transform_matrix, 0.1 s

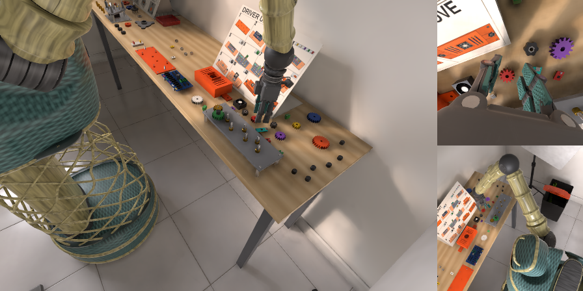R 657 -391 37, 0 0 -100, -59 -81 0, 43. Base. Camera 128 -789 568, 42 50 -75, 81 -58 7
matrix: 0.806 -0.592 -0.004 0.657 -0.592 -0.806 -0.001 -0.391 -0.003 0.003 -1.000 0.037; gripper: 0.043
base: 0.000 0.000 0.000

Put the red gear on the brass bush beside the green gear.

matrix: 0.806 -0.592 -0.004 0.656 -0.592 -0.806 -0.001 -0.390 -0.003 0.003 -1.000 0.028
